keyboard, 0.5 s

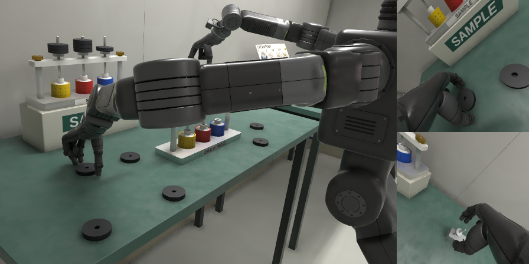R 25 204 1270, -1 100 1, -79 -1 61, 51, tips 15 14 125, 24 80 126, 6 80 125, -10 40 66, -21 39 59. L -257 402 775, 0 100 -1, 78 0 -63, 75, tips 15 -2 124, 24 -92 125, 6 -92 125, -10 -40 66, -21 -39 60. Base. Camera 1272, 3 35 94, 100 -9 0

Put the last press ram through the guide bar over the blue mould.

R> a4 f59 w61 e6 x1
